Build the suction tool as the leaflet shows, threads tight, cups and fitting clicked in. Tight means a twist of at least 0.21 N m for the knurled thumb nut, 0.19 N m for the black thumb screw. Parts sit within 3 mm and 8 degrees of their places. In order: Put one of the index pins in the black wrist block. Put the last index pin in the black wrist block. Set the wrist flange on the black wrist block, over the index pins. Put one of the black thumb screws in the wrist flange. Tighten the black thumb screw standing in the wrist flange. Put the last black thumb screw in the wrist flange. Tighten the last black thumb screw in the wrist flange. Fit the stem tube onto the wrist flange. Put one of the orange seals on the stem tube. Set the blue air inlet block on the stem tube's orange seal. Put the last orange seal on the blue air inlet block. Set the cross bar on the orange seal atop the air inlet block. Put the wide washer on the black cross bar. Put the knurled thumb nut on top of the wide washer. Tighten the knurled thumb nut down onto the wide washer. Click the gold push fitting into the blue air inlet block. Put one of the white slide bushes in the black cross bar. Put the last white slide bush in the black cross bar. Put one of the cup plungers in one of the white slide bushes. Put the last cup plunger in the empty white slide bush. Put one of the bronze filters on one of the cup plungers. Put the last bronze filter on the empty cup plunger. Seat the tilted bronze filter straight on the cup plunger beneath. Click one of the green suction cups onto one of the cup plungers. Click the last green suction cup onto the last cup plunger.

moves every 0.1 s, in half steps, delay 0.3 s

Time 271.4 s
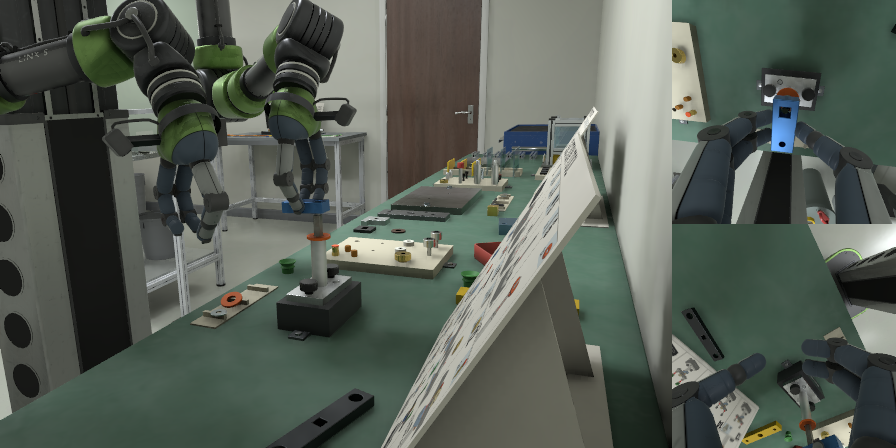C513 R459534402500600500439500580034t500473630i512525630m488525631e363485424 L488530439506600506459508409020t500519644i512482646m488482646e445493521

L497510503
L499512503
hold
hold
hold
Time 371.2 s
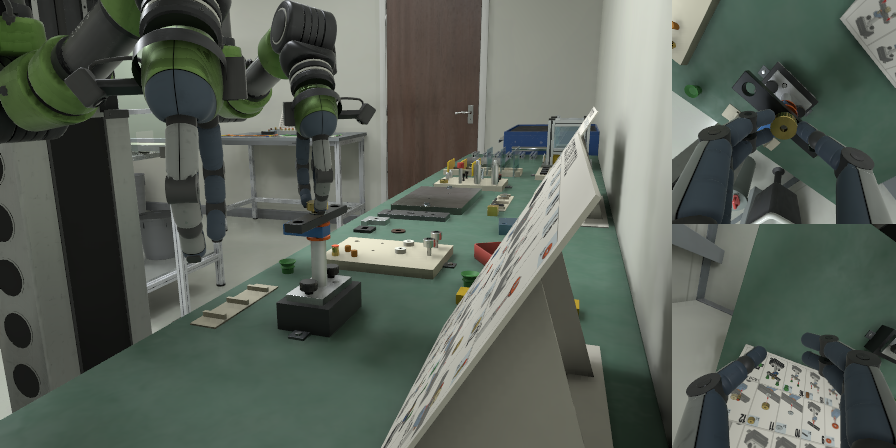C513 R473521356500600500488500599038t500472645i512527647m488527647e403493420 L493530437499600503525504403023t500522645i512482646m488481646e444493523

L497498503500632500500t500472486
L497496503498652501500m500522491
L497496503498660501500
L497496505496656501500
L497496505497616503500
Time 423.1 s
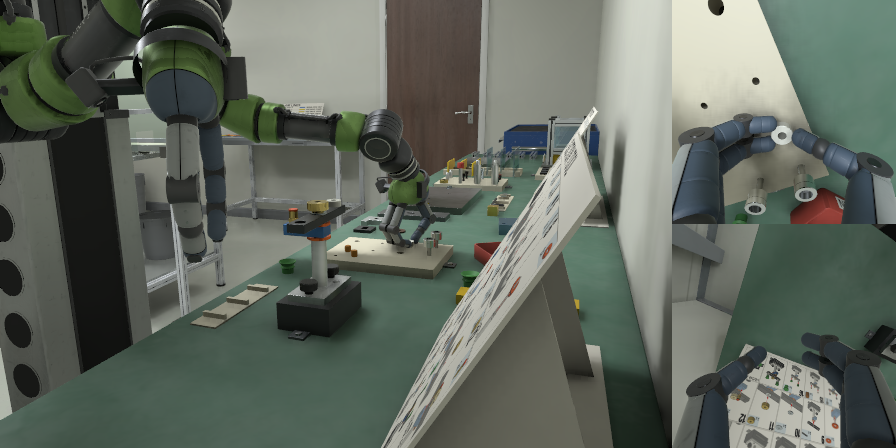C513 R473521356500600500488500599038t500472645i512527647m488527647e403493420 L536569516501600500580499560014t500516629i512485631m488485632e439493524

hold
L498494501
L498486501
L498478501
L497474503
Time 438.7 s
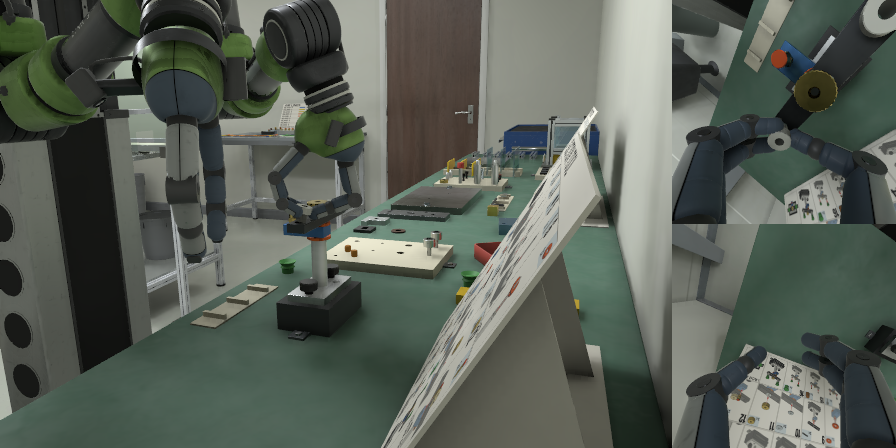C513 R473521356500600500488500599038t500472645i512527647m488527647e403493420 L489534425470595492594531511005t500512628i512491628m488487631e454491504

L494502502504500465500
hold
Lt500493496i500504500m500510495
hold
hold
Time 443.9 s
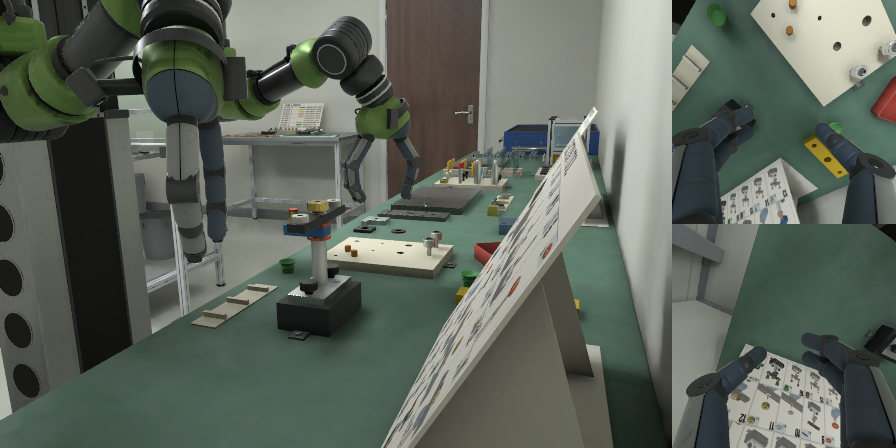C513 R473521356500600500488500599038t500472645i512527647m488527647e403493420 L521535475497600496593504536064t500542646i512461647m488460647e441493526

L576562581503476501500t500494500i500505500m500505500
L555558562503484501500t500496499i500503499m500503499
L536550541502490499500t500491497i500507498m500507498
L519536521t500496499i500503500m500503500
L509518510t500500501i500499501m500500501
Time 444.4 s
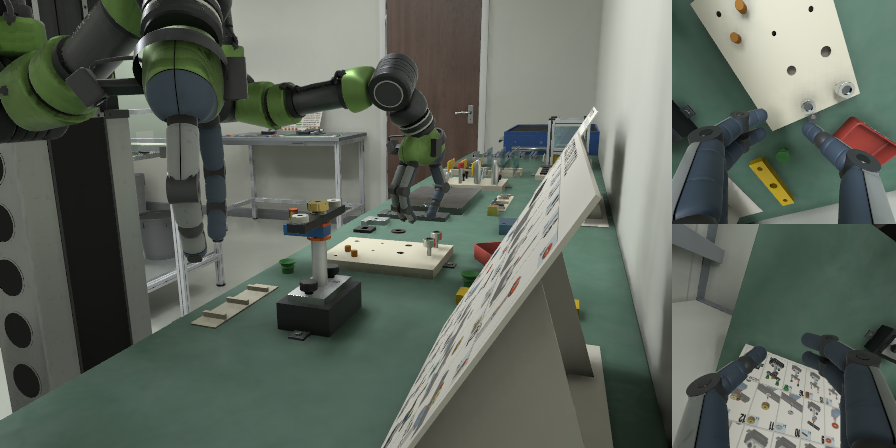C513 R473521356500600500488500599038t500472645i512527647m488527647e403493420 L539548493496600496583506556037t500528646i512474647m488473647e448493521

Lm500498501
Lt500502501
Lt500501500
hold
hold
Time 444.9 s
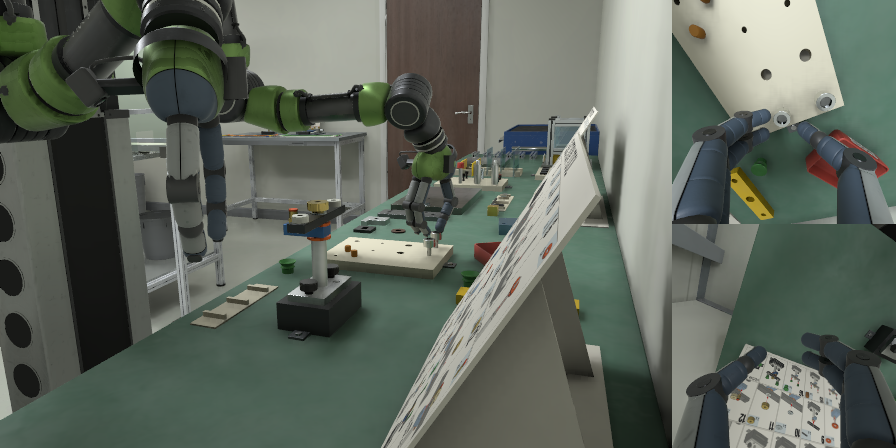C513 R473521356500600500488500599038t500472645i512527647m488527647e403493420 L544555498496600496580506559030t500524646i512477647m488477647e451493520

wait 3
L497500499
hold
hold
L498498501
hold
hold
L496514501
L494528502500498500500
L494536502
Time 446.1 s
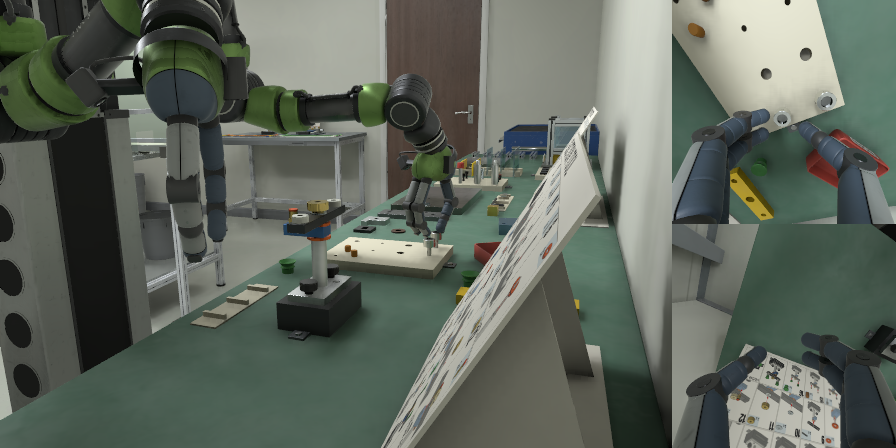C513 R473521356500600500488500599038t500472645i512527647m488527647e403493420 L544555498496600496580505559032t500525646i512476647m488476647e451493520

L496532501
L498520501
hold
hold
Lt500496500i500505500m500504500
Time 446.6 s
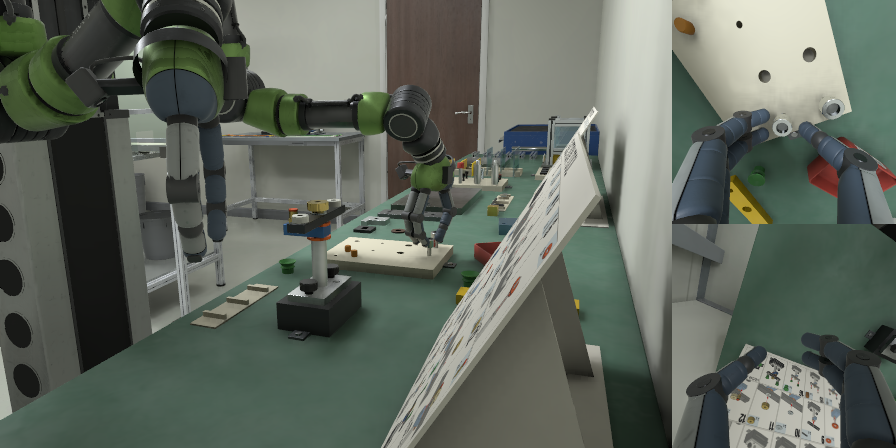C513 R473521356500600500488500599038t500472645i512527647m488527647e403493420 L543560498496600496580505560032t500525646i512476647m488476647e451493520

Lt500495500i500506500m500505500
Lt500495500m500505500
Lt500495500i500506500m500505500
Lt500495500i500506500m500505500
Lt500495500i500506500m500505500
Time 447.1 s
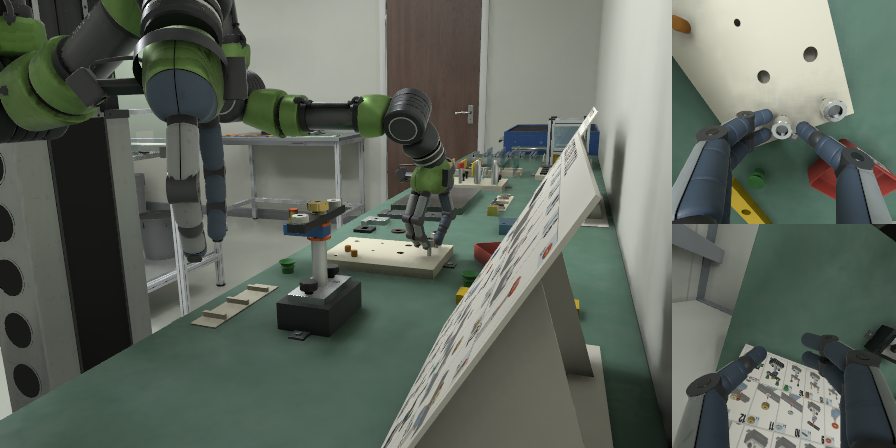C513 R473521356500600500488500599038t500472645i512527647m488527647e403493420 L543561498496600496580505560026t500522646i512479647m488479647e451493520

Lt500495500i500506500m500505500
Lt500497499i500503499m500502499
Lt500491496i500507497m500506497
Lt500485493i500511495m500511495
Lt500484492i500512494m500513495
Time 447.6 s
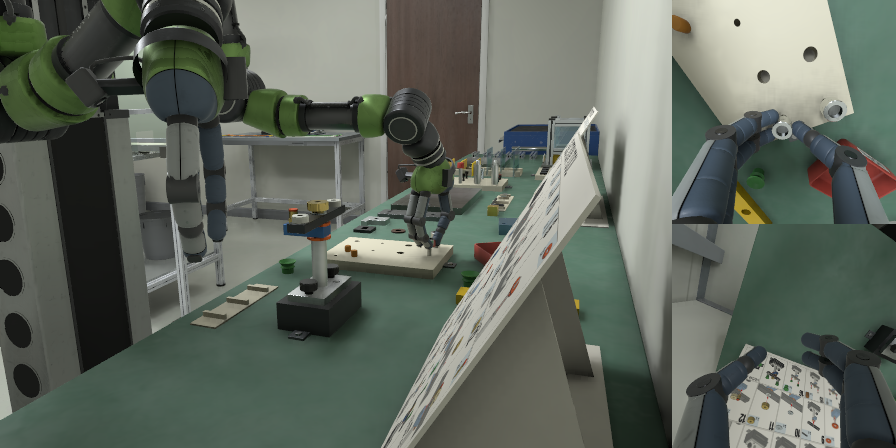C513 R473521356500600500488500599038t500472645i512527647m488527647e403493420 L543561498496600496580505560014t500517646i512486648m488485647e451493520

L500494500t500485493i500513494
L500488500t500486494i500513495m500513495
L501480502
L499474503
L499470503
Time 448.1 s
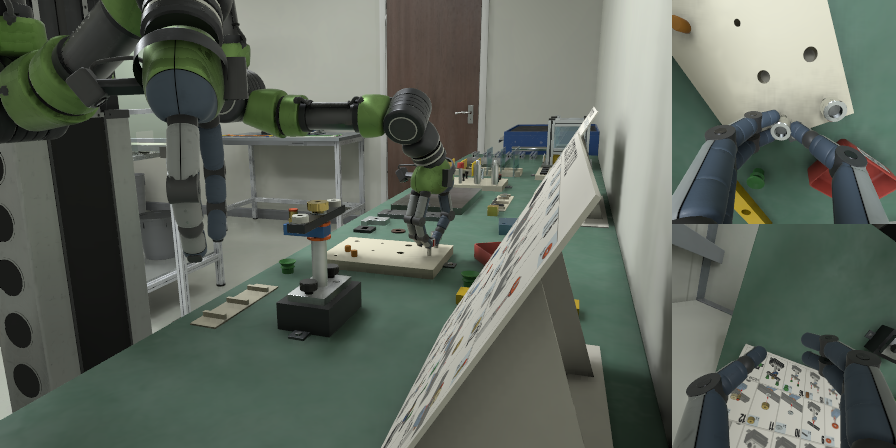C513 R473521356500600500488500599038t500472645i512527647m488527647e403493420 L543561498496600496580505560011t500514644i512487646m488485646e451493520

L499470503
L499478503
hold
hold
hold
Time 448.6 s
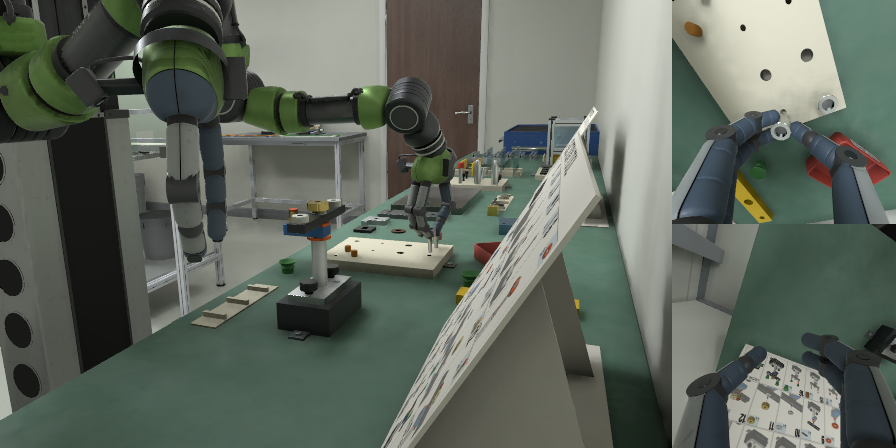C513 R473521356500600500488500599038t500472645i512527647m488527647e403493420 L543556498496600496580505560011t500514644i512487647m488485646e451493520

hold
L485482486500504500500
L469464470499508498500
L448446449497514499500
L431436434497520497500
L422426418495526497500
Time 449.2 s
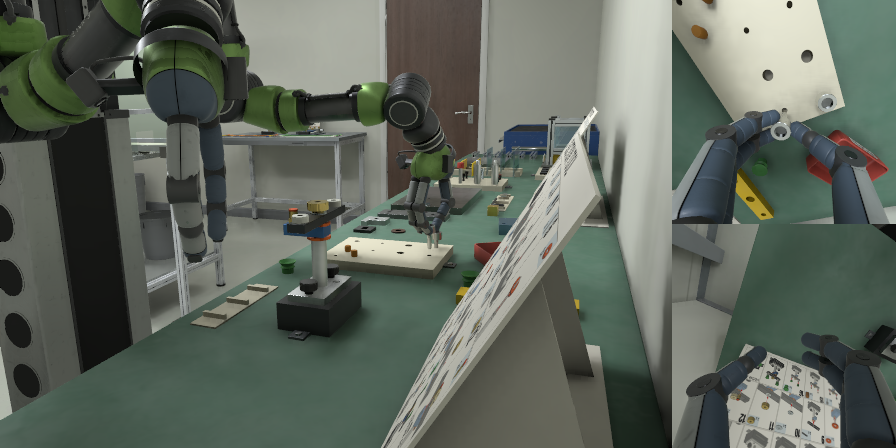C513 R473521356500600500488500599038t500472645i512527647m488527647e403493420 L542554497496600496580505559011t500514644i512487647m488485646e450493520

L417418409493530498500
L414416406493534498500
L412418408491536499500
L410418409491536499500
L410418409491536499500
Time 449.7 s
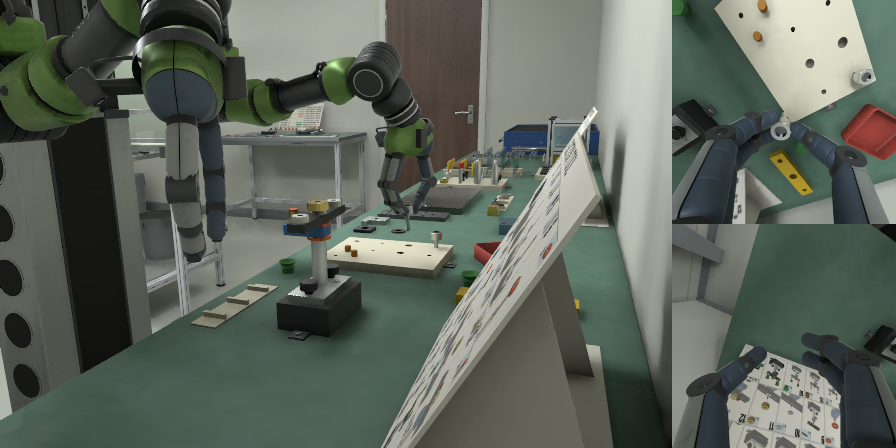C513 R472521356500600500488500599038t500472645i512527647m488527647e403493420 L529541483498600495588505546011t500514644i512487647m488485646e443493523

L410414407491534499500
L414414406492532501500
L419422410492528501500
L426442419494522502500
L443476438496514501500
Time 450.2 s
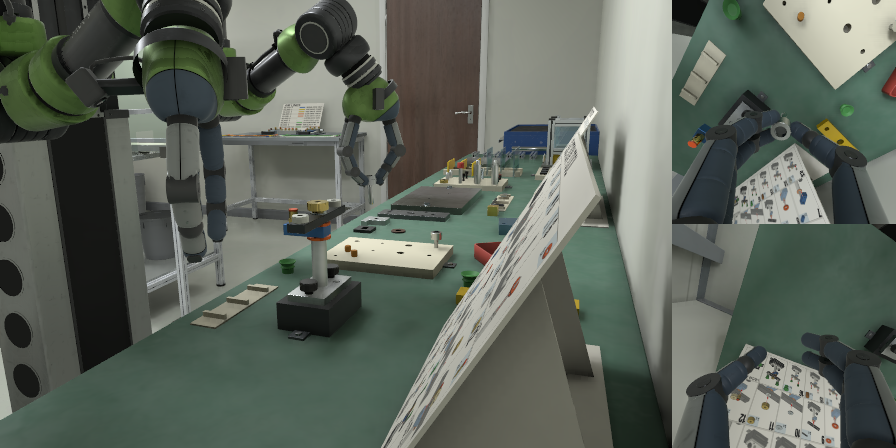C513 R473521356500600500488500599038t500472645i512527647m488527647e403493420 L512525464498600490597504524011t500514644i512487647m488485646e440493527

L463508457496508501500
L480518477
Lt500487495i500513494m500514494
hold
hold
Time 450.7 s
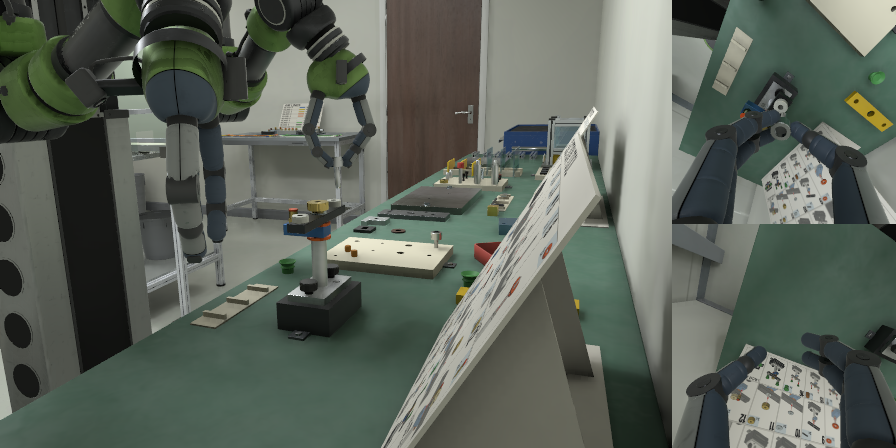C513 R473521356500600500488500599038t500472645i512527647m488527647e403493420 L500518451497599488599505512011t500514644i512487647m488485646e444493524

hold
L499506503501500502500
L497510503
L497514503
L496512501
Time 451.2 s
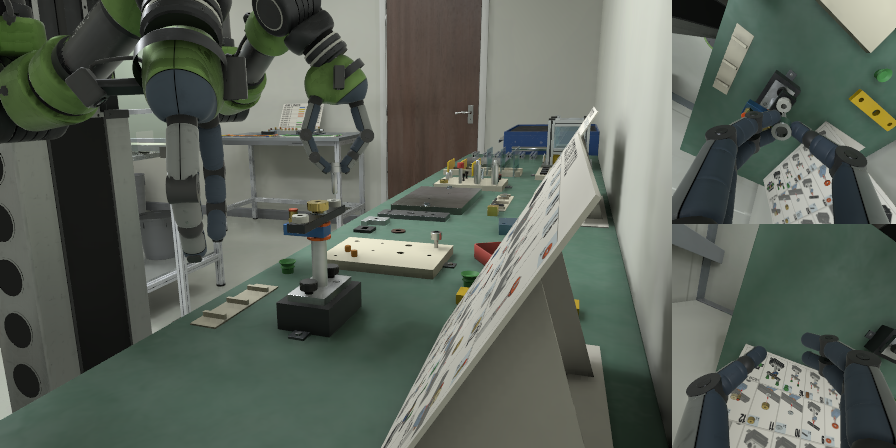C513 R473521356500600500488500599038t500472645i512527647m488527647e403493420 L500519450496599487599505511011t500515645i512488646m488485646e443493524

L498510501
L498508501
L499508503
L497508503
L497508503502500499500
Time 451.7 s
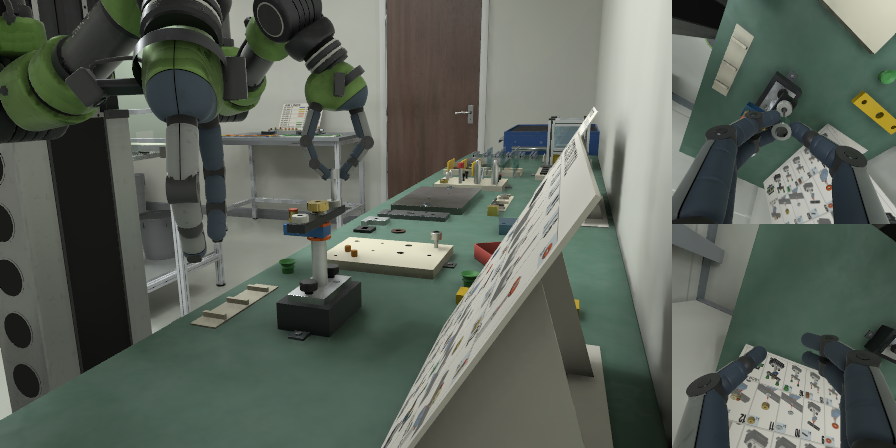C513 R473521356500600500488500599038t500472645i512527647m488527647e403493420 L500521450495599488599506511011t500515645i512488646m488485646e443493525

hold
hold
hold
L499506503500500500500
L499504503
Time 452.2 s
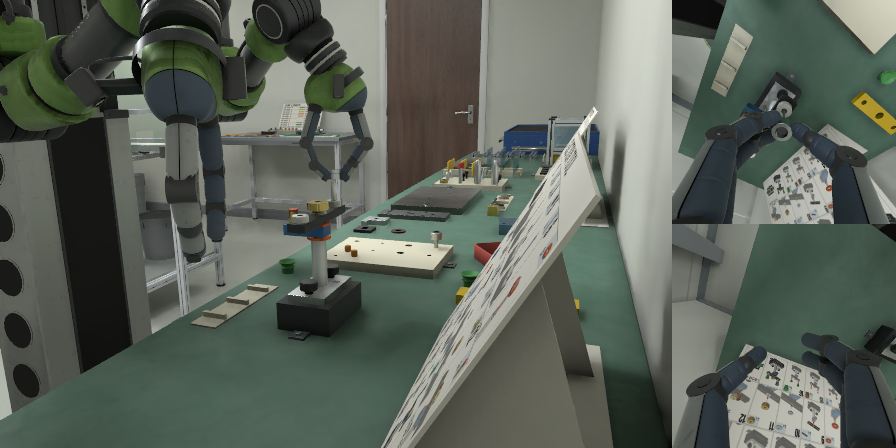C513 R473521356500600500488500599038t500472645i512527647m488527647e403493420 L499522450496599488599506511011t500515645i512488646m488486645e443493525

L499500503i500511496m500512496
L499494503
L498490501
L498486501
hold
L496494501
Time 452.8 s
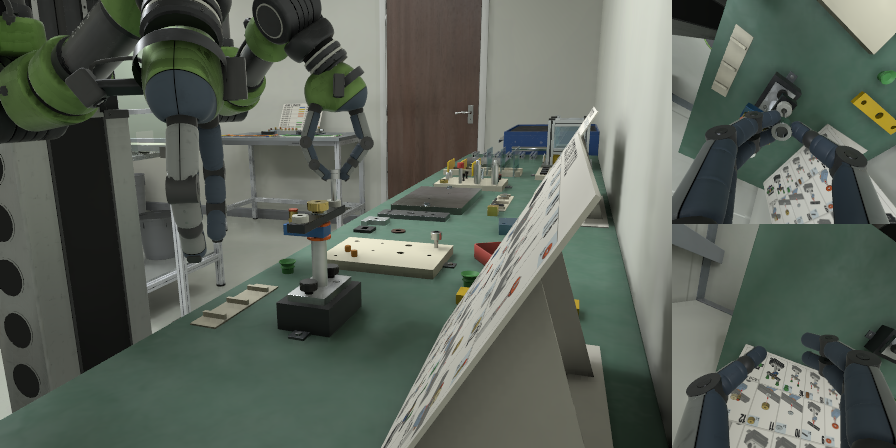C513 R473521356500600500488500599038t500472645i512527647m488527647e403493420 L500522450496599488599506511011t500515645i512488646m488485646e443493525

L497500503
L499502503
L499502503
hold
hold
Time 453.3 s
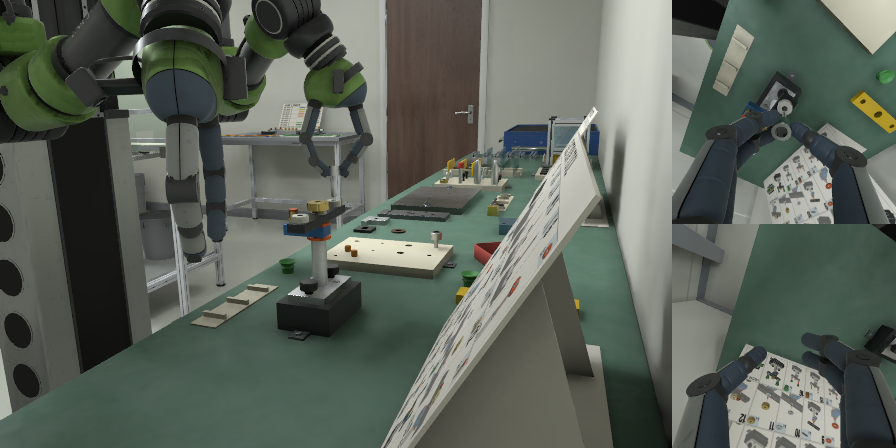C513 R473521356500600500488500599038t500472645i512527647m488527647e403493420 L499520450496599488599506511011t500515645i512488646m488485646e443493525

hold
L498502501502500499500
L499504503
L499506503
L499508503
L498510501
L496510501
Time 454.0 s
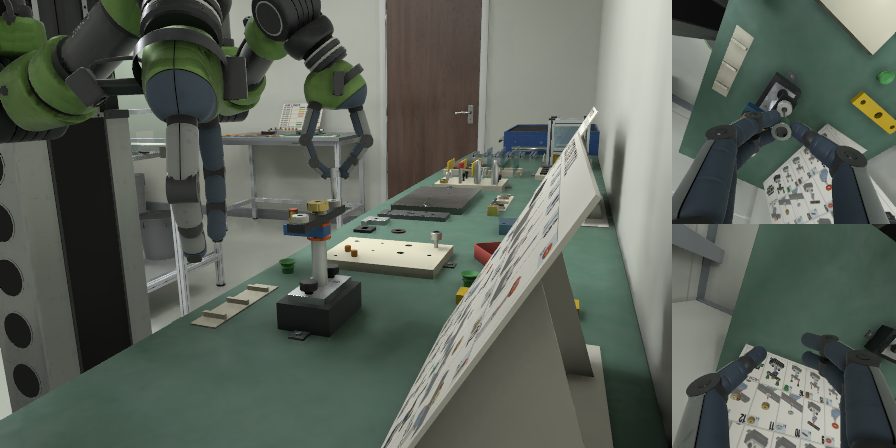C513 R473521356500600500488500599038t500472645i512527647m488527647e403493420 L499521450496599489599506511011t500515645i512488646m488485646e443493525

L496510501
L497510503
hold
hold
L499504503
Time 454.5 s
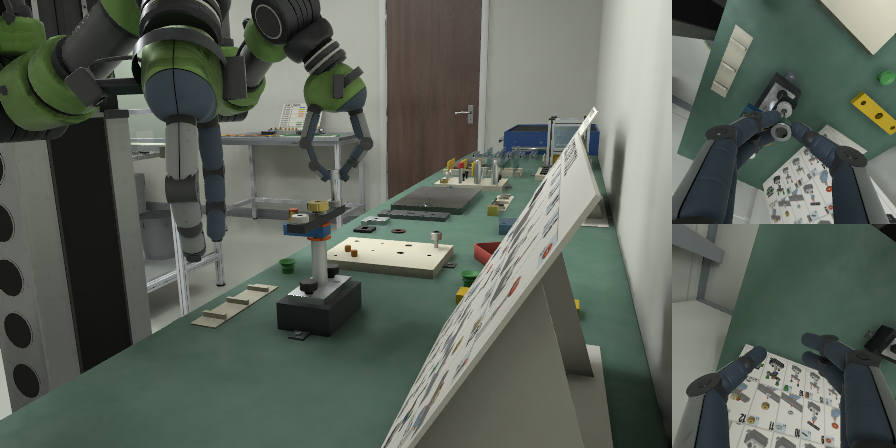C513 R472521356500600500488500599038t500472645i512527647m488527647e403493420 L499522450496599489599505511011t500515645i512488646m488486646e443493525

L499498503
L498492501
L498488501
hold
L498494501
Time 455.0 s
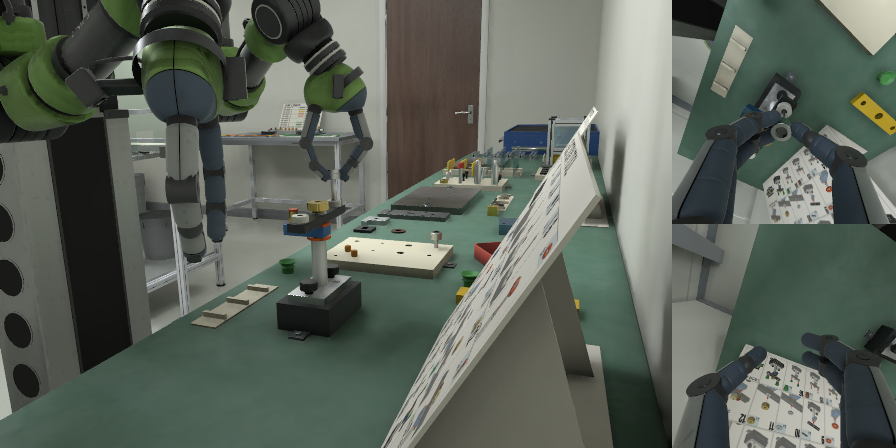C513 R473521356500600500488500599038t500472645i512527647m488527647e403493420 L499522450496599489599505511011t500515645i512488646m488486646e443493525

L498500501
L498504501
hold
L498502501
hold
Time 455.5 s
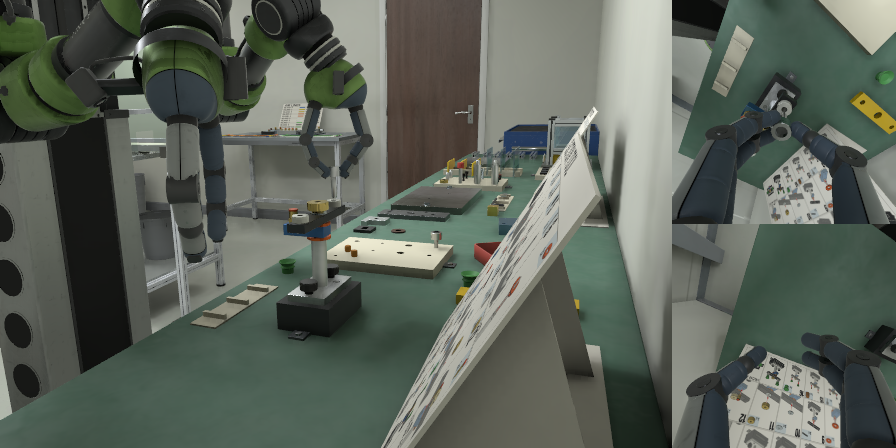C513 R473521356500600500488500599038t500472645i512527647m488527647e403493420 L499521450496599489599505511011t500515645i512488646m488485646e443493524

hold
L499498503501500502500
L497496503501500504500m500514495
L497498503
L497502503
L499504503
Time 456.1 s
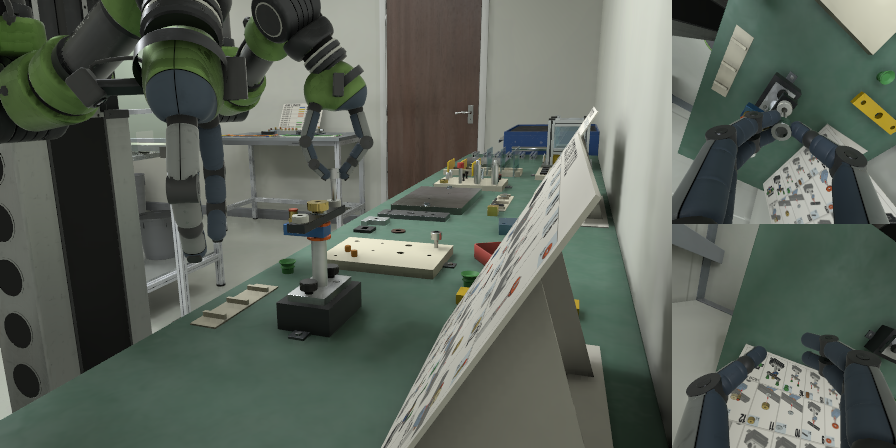C513 R473521356500600500488500599038t500472645i512527647m488527647e403493420 L499521450496599489599506511011t500515645i512488646m488485646e443493524

L499506503
L499506503
L499506503
hold
L499506503
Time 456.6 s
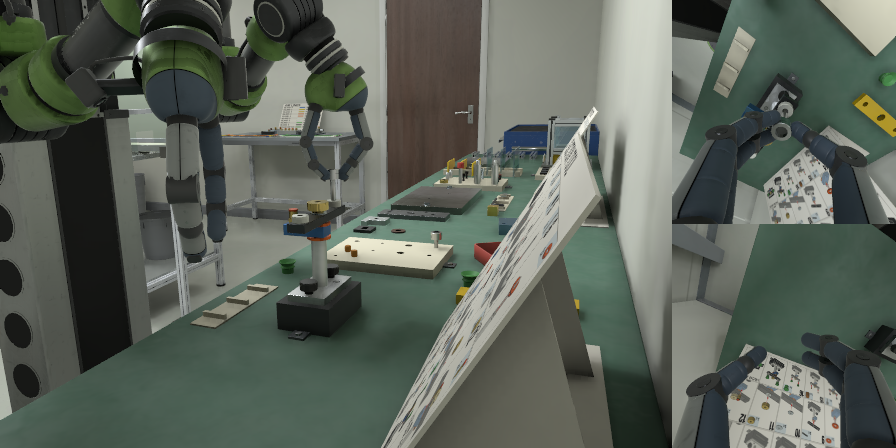C513 R473521356500600500488500599038t500472645i512527647m488527647e403493420 L499522450494599490599507511011t500515645i512488646m488486646e444493524

hold
hold
L497500503
L497496503
L499492503
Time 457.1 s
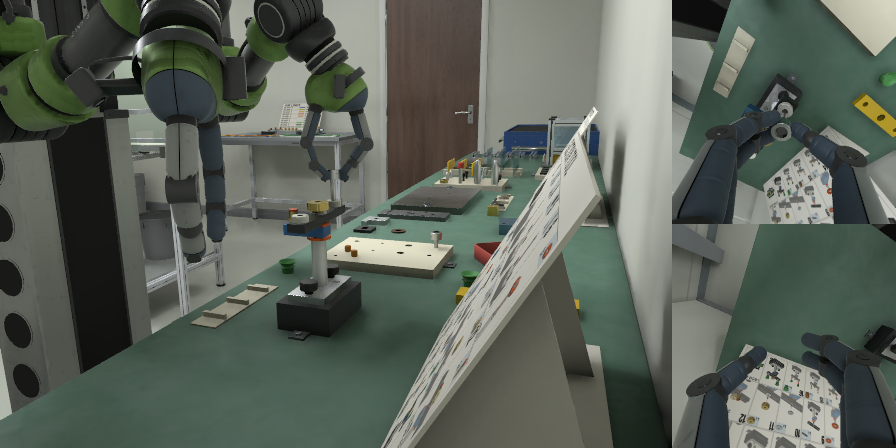C513 R473521356500600500488500599038t500472645i512527647m488527647e403493420 L499522450494599489599507511011t500515645i512488646m488486646e444493524

L498488501
L498488501
L498492501
L498498501
L498502501
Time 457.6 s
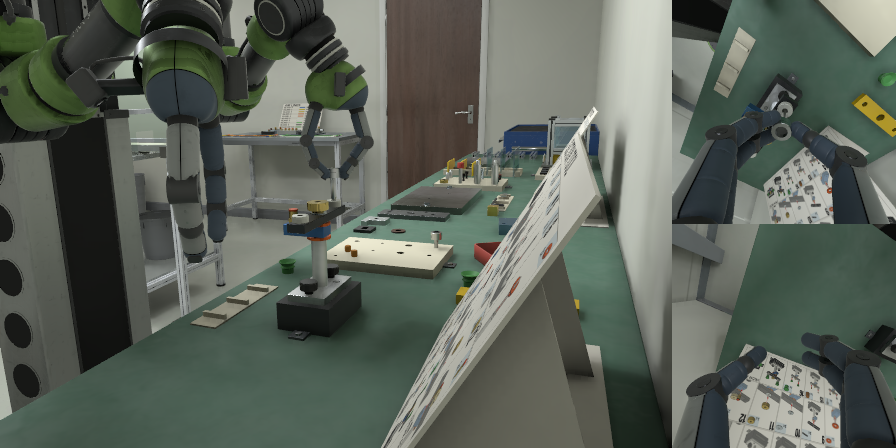C513 R473521356500600500488500599038t500472645i512527647m488527647e403493420 L499521450494599490599507511011t500515645i512488646m488486646e444493524

hold
hold
hold
hold
L499500504
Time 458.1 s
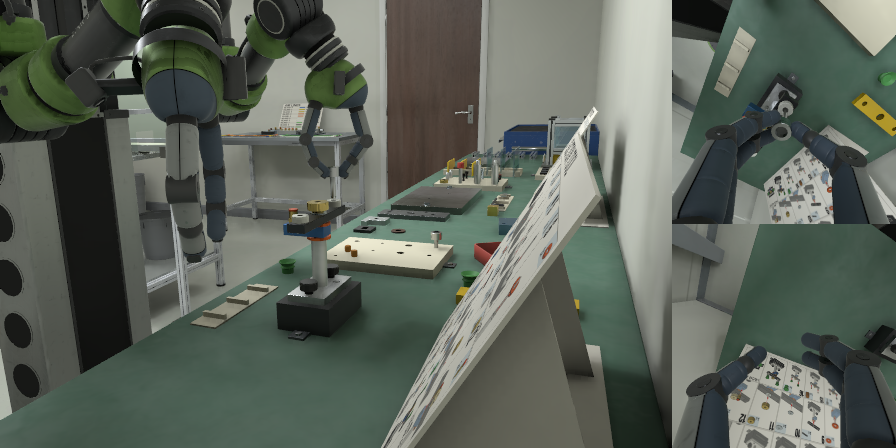C513 R473521356500600500488500599038t500472645i512527647m488527647e403493420 L499521450494599490599507511011t500515645i512488646m488486646e444493524

L500502506499502503500
L500504506
L499506504
L499508503
L499508503
L498510501
L498510501
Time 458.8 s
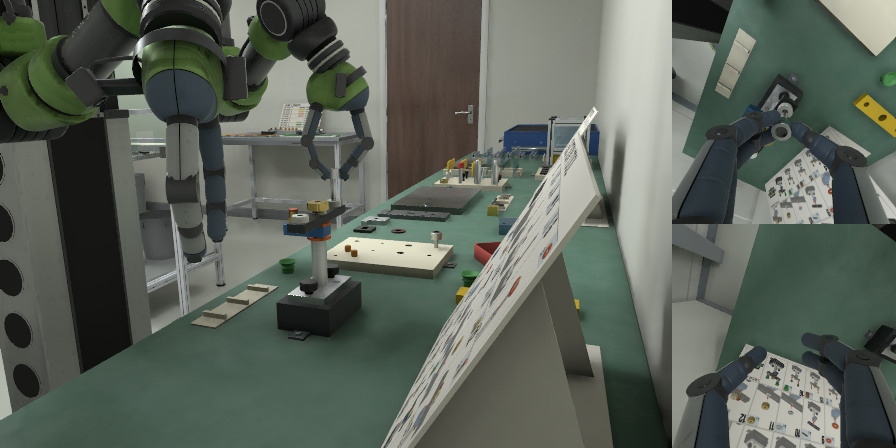C513 R473521356500600500488500599038t500472645i512527647m488527647e403493420 L499522450493599489599508511011t500515645i512488646m488486646e444493524

L498510501
hold
hold
L498504501
L498498501
L497494499
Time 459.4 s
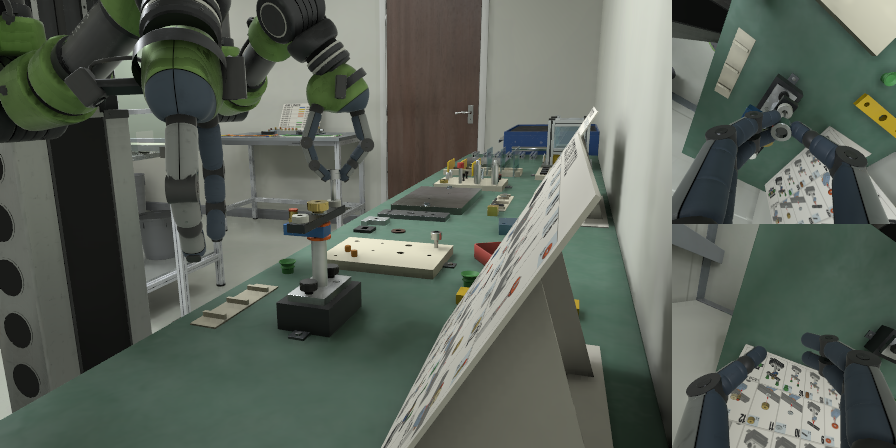C513 R472521356500600500488500599038t500472645i512527647m488527647e403493420 L499522450493599489599508511011t500515645i512488646m488486646e443493524

L497490499
hold
hold
L497498503
L499504503
hold
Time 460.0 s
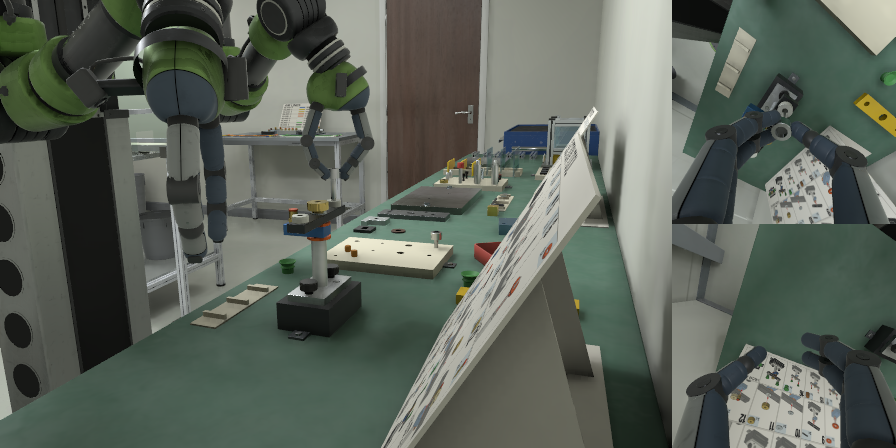C513 R473521356500600500488500599038t500472645i512527647m488527647e403493420 L500521450493599489599508510011t500515645i512488646m488486646e444493524

hold
L499500503
hold
hold
hold
